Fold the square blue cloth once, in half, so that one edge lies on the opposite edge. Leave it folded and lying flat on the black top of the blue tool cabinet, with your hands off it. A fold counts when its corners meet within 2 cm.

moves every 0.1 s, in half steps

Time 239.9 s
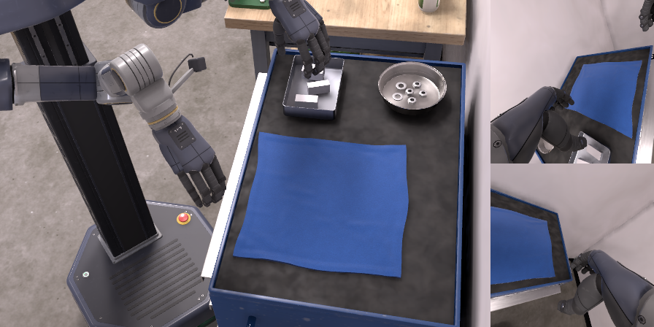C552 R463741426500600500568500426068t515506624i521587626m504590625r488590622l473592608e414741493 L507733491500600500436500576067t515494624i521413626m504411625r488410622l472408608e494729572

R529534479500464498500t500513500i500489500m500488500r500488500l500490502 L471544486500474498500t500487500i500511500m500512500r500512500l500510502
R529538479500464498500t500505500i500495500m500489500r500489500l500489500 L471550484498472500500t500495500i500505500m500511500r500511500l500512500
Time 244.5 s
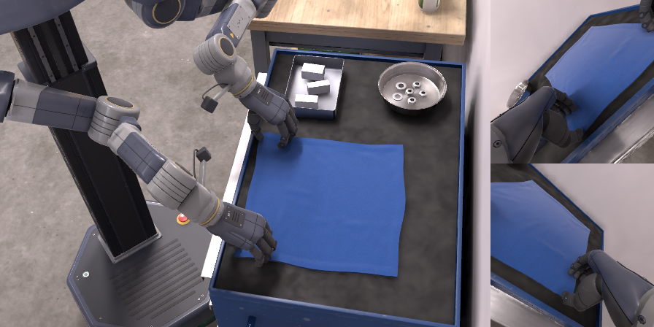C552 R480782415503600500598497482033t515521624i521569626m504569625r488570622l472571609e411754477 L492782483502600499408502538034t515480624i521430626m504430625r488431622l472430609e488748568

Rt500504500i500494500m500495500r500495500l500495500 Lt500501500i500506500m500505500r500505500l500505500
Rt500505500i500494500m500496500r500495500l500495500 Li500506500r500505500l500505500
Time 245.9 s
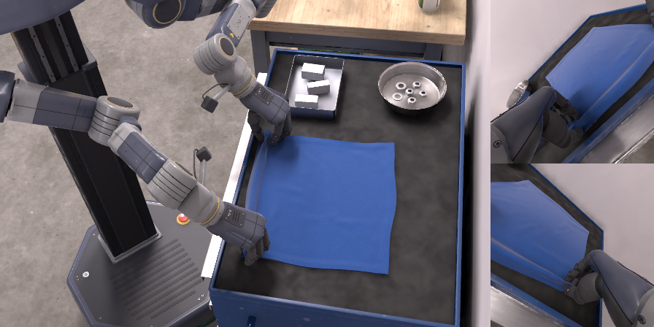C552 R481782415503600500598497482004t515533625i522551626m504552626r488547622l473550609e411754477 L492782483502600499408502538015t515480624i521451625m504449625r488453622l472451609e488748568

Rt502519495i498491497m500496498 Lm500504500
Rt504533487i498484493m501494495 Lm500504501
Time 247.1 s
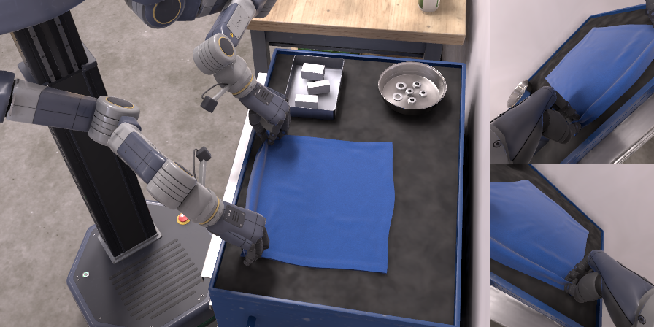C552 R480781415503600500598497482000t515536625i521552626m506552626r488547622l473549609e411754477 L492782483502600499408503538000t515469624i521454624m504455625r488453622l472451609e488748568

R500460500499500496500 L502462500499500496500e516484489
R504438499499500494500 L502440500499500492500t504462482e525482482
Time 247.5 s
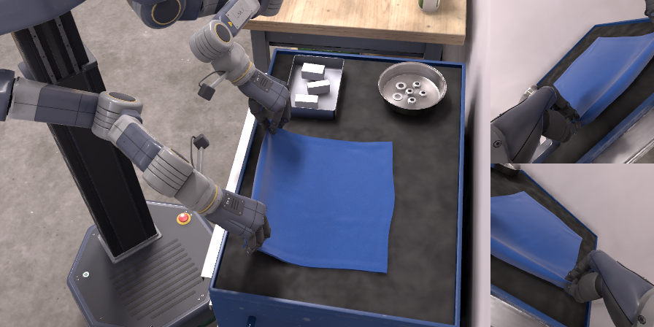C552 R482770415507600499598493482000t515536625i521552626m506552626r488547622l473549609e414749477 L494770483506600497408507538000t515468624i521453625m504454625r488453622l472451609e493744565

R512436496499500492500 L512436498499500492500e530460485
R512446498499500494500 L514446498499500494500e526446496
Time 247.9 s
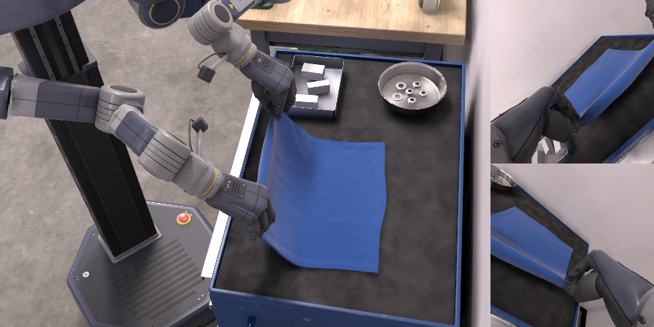C552 R486758414511599498598488482000t515536625i521552626m506552626r488547622l473549609e417743475 L497758482511599496408512538000t515467624i521452625m504454625r488453622l472451609e498733563

R504476499499500496500 L504476499e507462505
R502486500 L500484500
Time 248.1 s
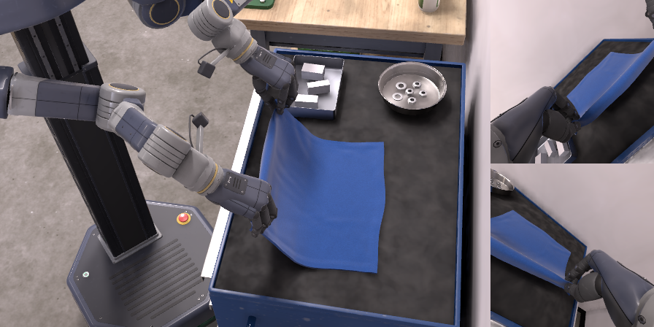C552 R486755414513599498598487482000t515536625i521552626m506552626r488547622l473549609e417741475 L498755482513599495409514538000t515467624i521452625m504454625r488453622l472451609e499728564

R500492500 L498492500
hold
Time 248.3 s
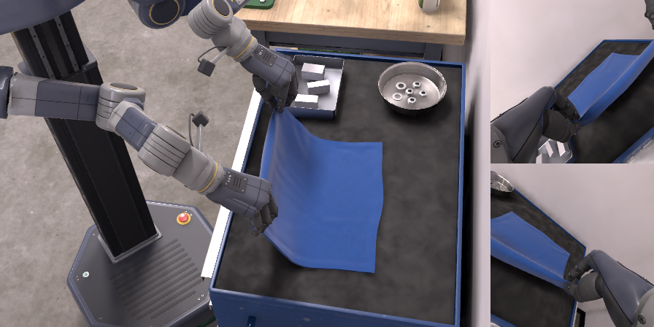C552 R487754414513599498598487482000t515536625i521552626m506552626r488547622l473549609e418741475 L498755482513599495409514538000t515467624i521452625m504454625r488453622l472451609e499728564

hold
hold
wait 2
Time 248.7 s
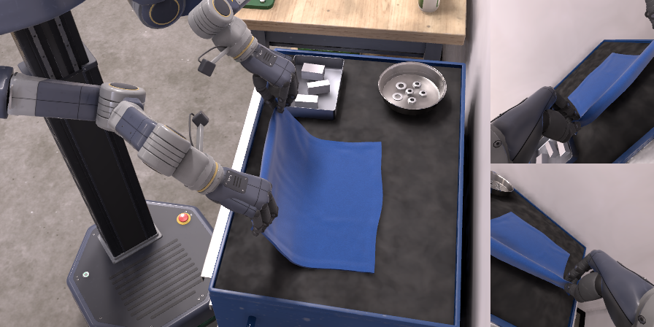C552 R487754414513599498598487482000t515536625i521552626m506552626r488547622l473549609e418741475 L498755482513599495409514538000t515467624i521452625m504454625r488453622l472451609e499728564

R506502499500500498500 L508500499
R520504497499500496500 L522502498
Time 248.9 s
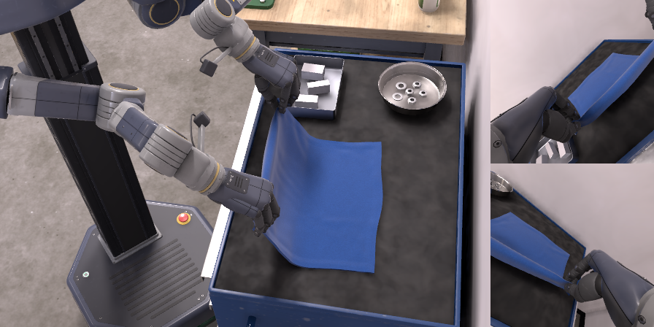C552 R488755414514599498597486482000t515536625i521552626m506552626r488547622l473549609e418741475 L500755482513599495409514538000t515467624i521452625m504454625r488453622l472451609e499728564

R537508494499500494500 L542506495500498502500
R553514491497500492500 L557512491501498506500
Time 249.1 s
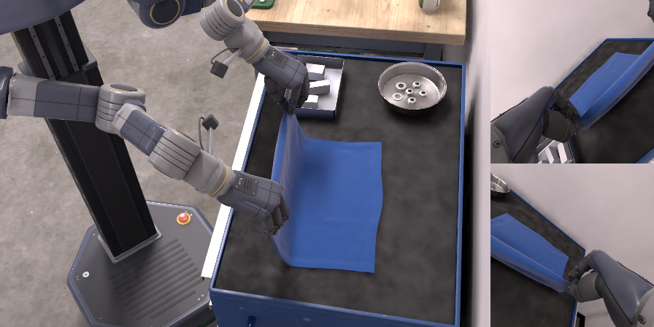C552 R492755413516599497597484482000t515537625i521552626m506552626r488547622l473549609e418740473 L504755482512599495408513537000t515467624i521452625m504454625r488453622l472451609e498729566

R557522491496500490500 L563522490503500506500
R553528491498500490500 L559528490503500506500e493508507
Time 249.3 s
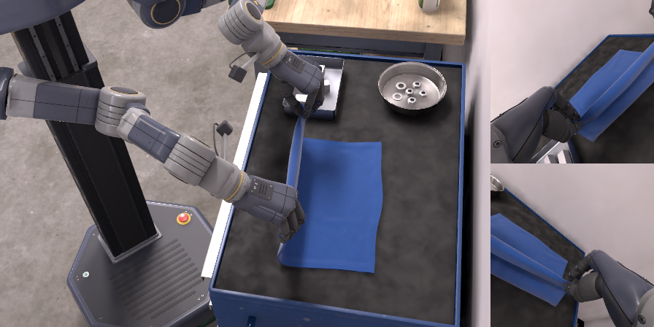C552 R499758412518598496597481483000t515537625i521552626m506552626r488547622l473549609e418740471 L511758480509600497408510537000t515467624i521452625m504454625r488453622l472451609e497731567

R549534492498500490500 L553536491501500506500e493512505
R545538493498500490500 L551542492501500504500e494516501
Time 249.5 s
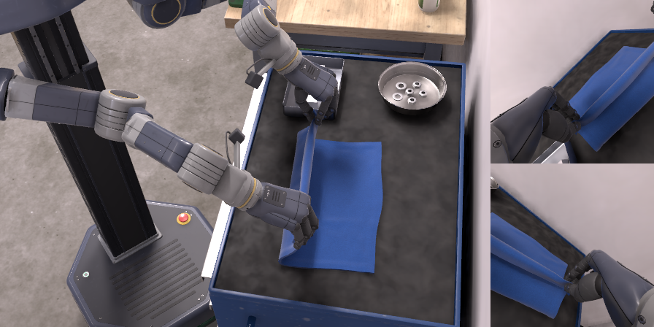C552 R506763411522597496596477483000t515537625i521552626m506552626r488547622l473549609e418740469 L519763479506600497408506537000t515467624i521452625m504454625r488453622l472451609e496732567

R543542493498500490500 L549546492503500504500
R543542491498500490500 L549546492503500504500
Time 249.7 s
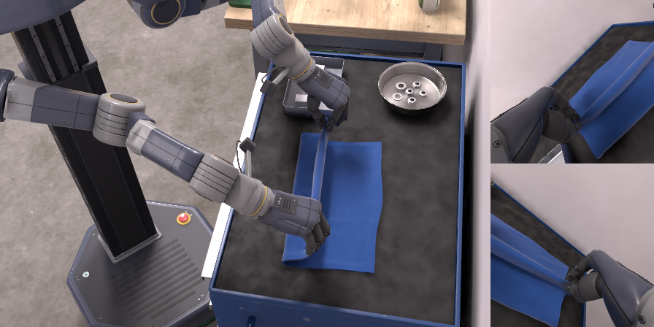C552 R512767410525597496595474483000t515537625i521552626m506552626r488547622l473549609e418740466 L525769478504600499407504538000t515467624i521453625m504454625r488453622l472451609e496733567

R543538493499500492500 L547542490501500504500
R541532491499502492500 L541536491501500504500
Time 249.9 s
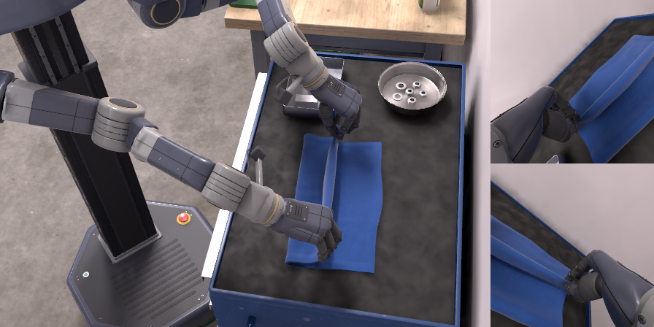C552 R517772409528596495595472483000t515537625i521552626m506552626r488547622l473549609e418739462 L530773477502600499407502538000t515468624i521453625m504454625r488453622l472451609e496736566

R533524493 L534528494
R524518496497500494500 L526520496500500502500
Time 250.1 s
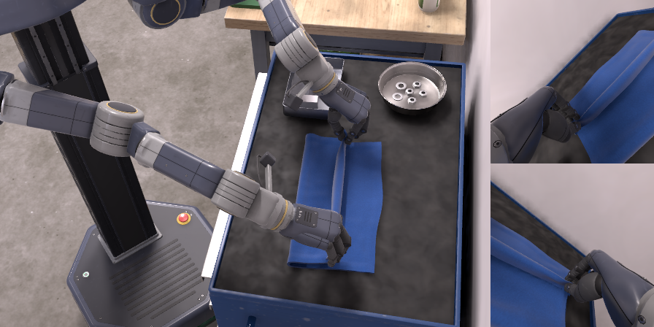C552 R521774408529596495594470483000t515537625i521552626m506552626r488547622l473549609e418738459 L534776476501600499407501538000t515468624i521453625m504454625r488453622l472451609e496737564

R514510498 L516512497
R508506499500500498500 L508506499
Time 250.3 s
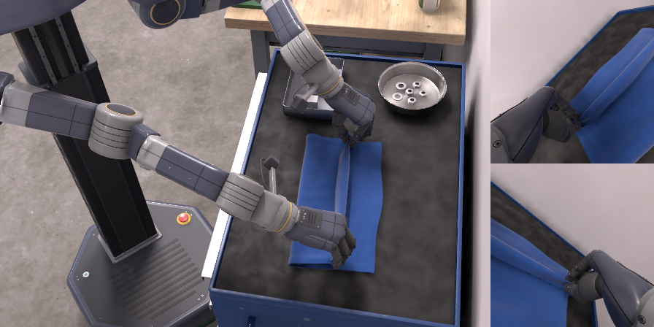C552 R523775408530595494594469484000t515537625i521552626m506552626r488547622l473549609e418737457 L536778476500600500407500538000t515468624i521453625m504454625r488453622l472451609e496737564

L502502500
hold
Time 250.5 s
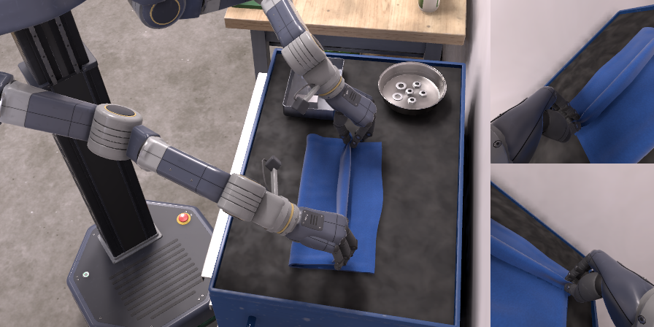C552 R523776408530595494594469483000t515537625i521552626m506552626r488547622l473549609e418736455 L536778476500600499407501538000t515468624i521453625m504454625r488453622l472451609e496738563

R496498503 L498498502
hold
hold
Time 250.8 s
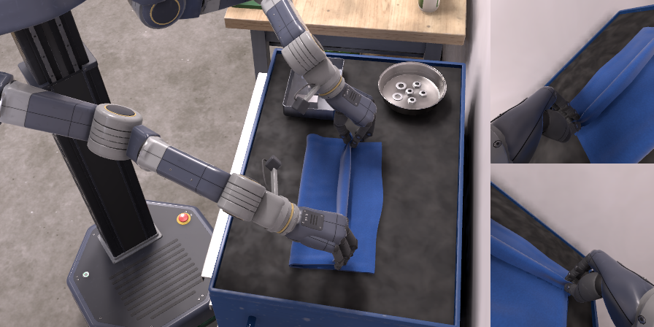C552 R523776408530595494594469483000t515537625i521552626m506552626r488547622l473549609e418737455 L537778476501600499407501538000t515468624i521453625m504454625r488453622l472451609e496738564

hold
Rt504536482i497478490m499490494r500502500l499501500 Lt504465484i497518491m501508495r500499500l499498500
Rt502518492i499495498m498502498r500508500l499508501 Lt502481493i499503498m500494499r499489501l497489502
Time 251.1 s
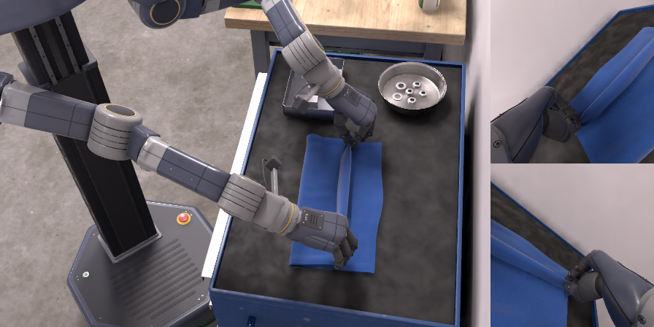C552 R523776408530595494594469483000t515537625i522552626m506552626r488547622l473549609e418737455 L537778476501600499407501538000t515468624i521453625m504454625r488453622l472451609e496738564

Rt500491500i500516501m498517500r499524501l498524501 Lt500505500i500479503m500475503r499477502l498477502
Rt499477500i500525499m498521500r500525501l500526500 Lt499517500i501470501m501469501r499474500l500475500
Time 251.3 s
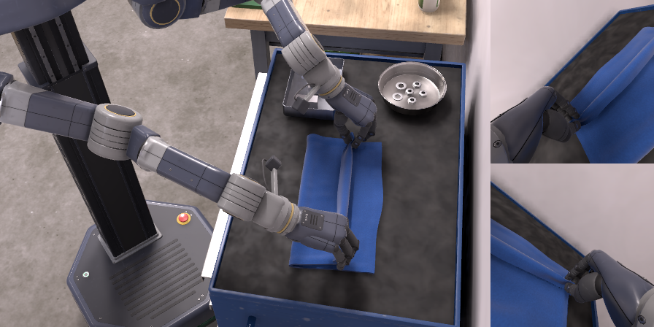C552 R523776408530595494594469483004t515538624i522556627m505557625r487556622l471558610e418737455 L537778476501600499407501538003t516465623i521447626m503446625r487443623l470441611e496738564

Rt500474500i499525498m499518499r500523500 Lt499523501i499475499m501475500r501483499
Rt500483500i499515498m500513499r501512499l501510499 Lt500516501i499485498r501492498l500489498
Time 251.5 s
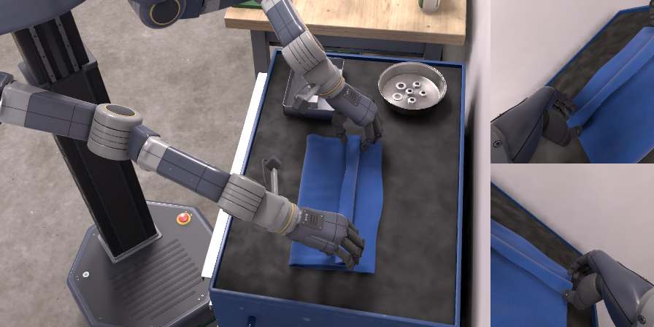C552 R523776408530595494594469483039t515520625i522574626m504572625r487573623l472575610e418737455 L537778476501600499407501538038t515480624i522426626m504425626r487427622l471426610e496738564

Rt500495500i499505500m500507500l501506499 Lt500505500i499495499r501494499l502494499
Rr500502499 Lm500499500
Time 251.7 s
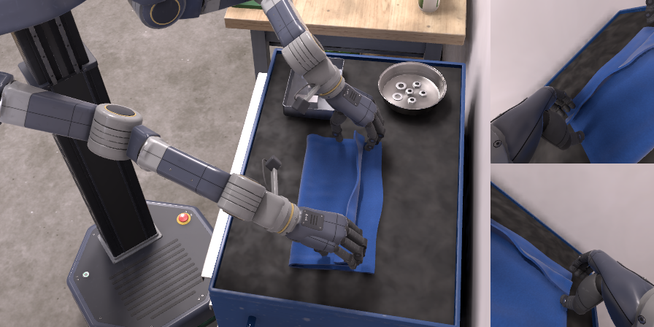C552 R523776408530595494594469483050t515514624i521579625m504578625r488578622l472579609e418737455 L537778476501600499407501538049t515486624i521422625m504421625r487425622l471421609e496738564

Rt500501500i500499500
Rt500501500 Ll500499500
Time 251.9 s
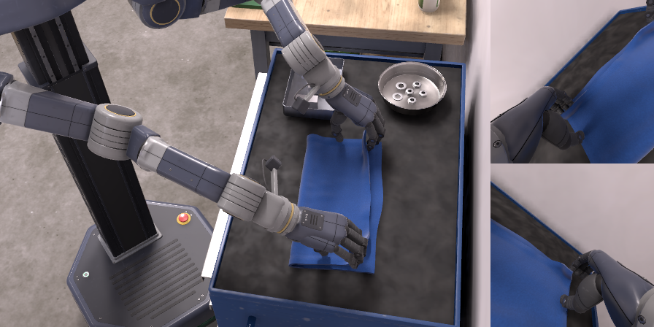C552 R523776408530595494594469483050t515514625i521579626m504579625r488579622l472581609e418737455 L537778476501600499407501538048t515485624i521421625m504421625r488422622l473420609e496738564

hold
R496500501
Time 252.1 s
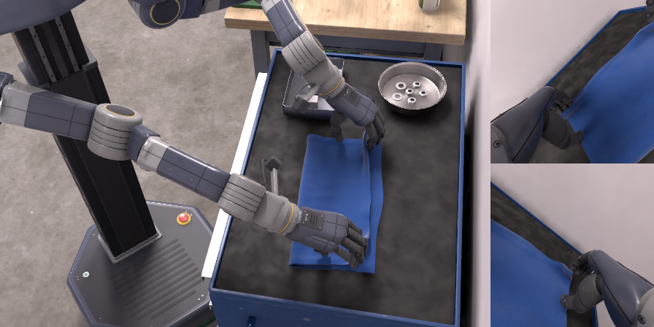C552 R523776408530595494594469483049t515515625i521578625m504579625r487579621l472581609e418737455 L537778476501600499407501538048t515485624i521421625m504421625r488421622l472419609e496738564

L498498500499500496500
R498500500 L498498500499500494500
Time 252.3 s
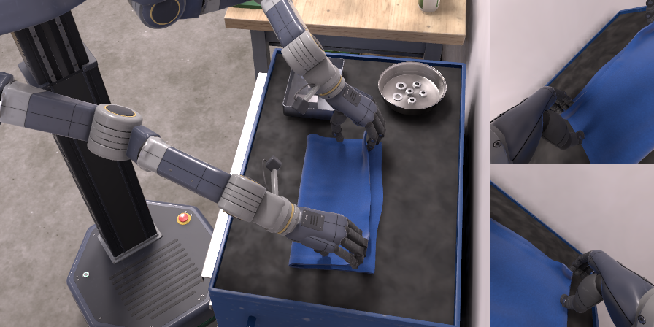C552 R523776408530595494594469483049t515515625i521578625m504579625r487579621l472581609e418737455 L537778476502600499407502538048t515485624i521421625m504421625r488421622l472419609e496738564

R500502500 L500500500497500492500e497500505
R502502500 L502500500496500488500
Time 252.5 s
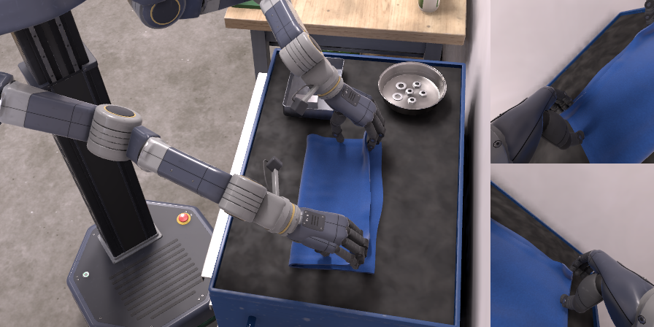C552 R524776408530595494594469483049t515515625i521578625m504579625r487579621l472581609e418736454 L537778476503600499407504538048t515485624i521421625m504421625r488421622l472419609e496738564

R506502499500500498500 L504500499496500488500
R508500499499500496500 L508500499494500487500
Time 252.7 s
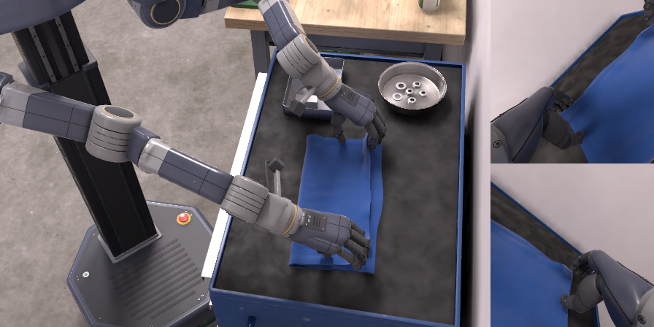C552 R525777408531595494594469483049t515515625i521578625m504579625r487579621l472581609e418735452 L538778476509600497408509537048t515485624i521421625m504421625r488421622l472419609e495739565

R510498498499500492500 L512496498494500487500
R512496498497500484500 L514496500496500487500
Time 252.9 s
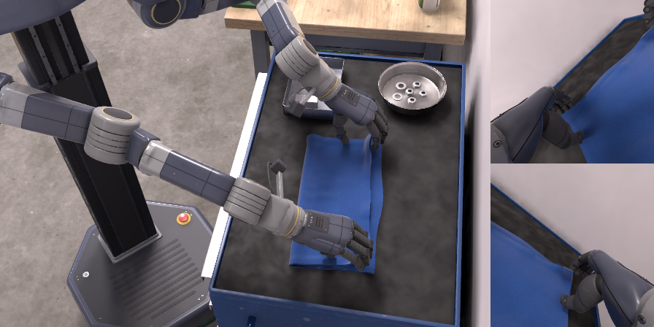C552 R527777407533594494593466484049t515515625i521578625m504579625r487579621l472581609e418734451 L540778475514599494408515537048t515485624i521421625m504421625r488421622l472419609e494740566

R514496500496500476500 L516498499496500488500
R512498500496500474500 L518500497
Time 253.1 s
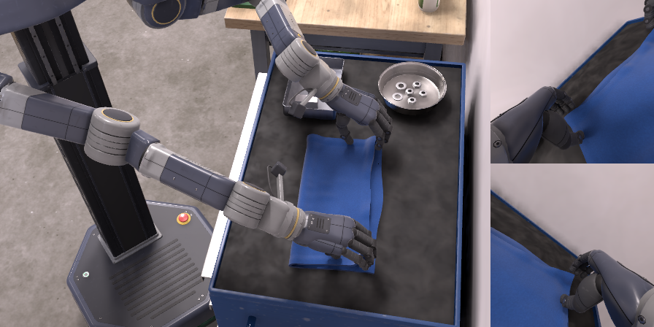C552 R529777407541591493589458484049t515515625i521578625m504579625r487579621l472581609e418735451 L542778475518598493409520537048t515485624i521421625m504421625r488421622l472419609e493741566

R508498499496500476500 L520502497
R506496497496500478500 L522498496
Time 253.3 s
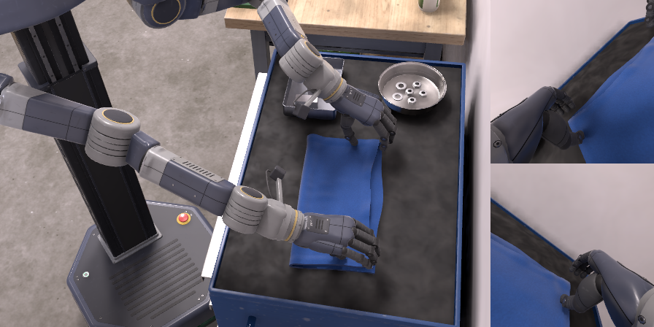C552 R531776407549587491585450485049t515515625i521578625m504579625r487579621l472581609e417737452 L545779475519598493409520537048t515485624i521421625m504421625r488421622l472419609e494741565

R506488497497500482500t500494500i500507500m500506500r500507500l500507500 L520488497t500507500i500494500m500493500r500493500l500493500
R508470499498500488500t500485500i500515500m500515500r500515500l500514498 L518472497t500515500i500485500m500485500r500484500l500486498e515478493
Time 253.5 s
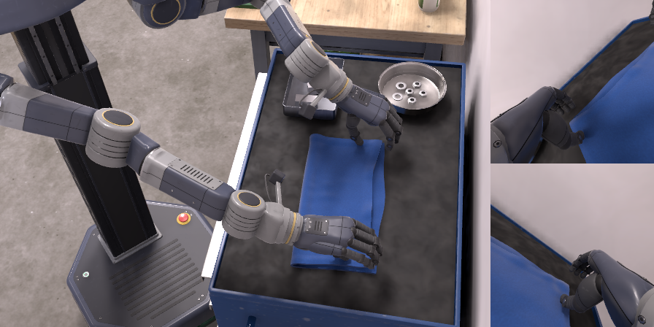C552 R532776406554584491582445485049t515515625i521578625m504579625r487579621l472581609e417738453 L547778474519598493409520537048t515485624i521421625m504421625r488421622l472419609e494741565

R508452499t500478500i500522500m500522500r500522500l500519495 L514456498t500523500i500478500m500478500r500478500l500481495e517470493
R504444501t500478498i500521499m500522500r500521500l500516493 L510444498t500520499i500479499m500479500r500479500l500485494e515470495
